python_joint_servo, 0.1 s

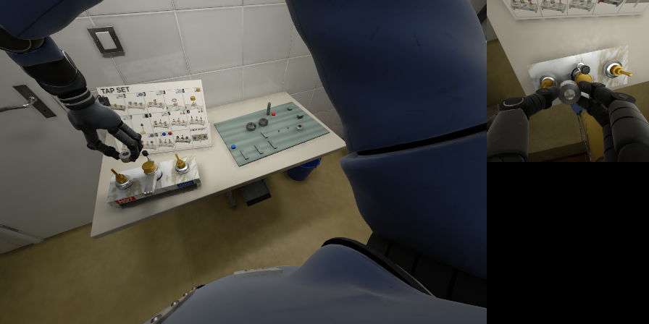R joints 127 -5 -110 102 -61 32 -59, 590 243 195, -1 -3 -100, -21 -98 3, 30, tips 0 -26 176, 15 27 178, -15 27 178. Torso joints 579. Base. Camera 130 -23 590, 62 -18 -77, -28 -96 0
arm.servo_j([2.219, -0.080, -1.922, 1.789, -1.056, 0.562, -1.036])
arm.gripper.move(0.030)
arm.move_thumb(0.000, -0.026, 0.176)
arm.move_index(0.015, 0.027, 0.178)
arm.move_middle(-0.015, 0.027, 0.178)
torso.move(0.579)
base.move(0.000, 0.000, 0.000)

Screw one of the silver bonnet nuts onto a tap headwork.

arm.servo_j([2.204, -0.157, -1.912, 1.721, -1.048, 0.565, -1.069])
arm.gripper.move(0.016)
arm.move_thumb(0.000, -0.006, 0.169)
arm.move_index(0.015, 0.010, 0.172)
arm.move_middle(-0.015, 0.010, 0.173)
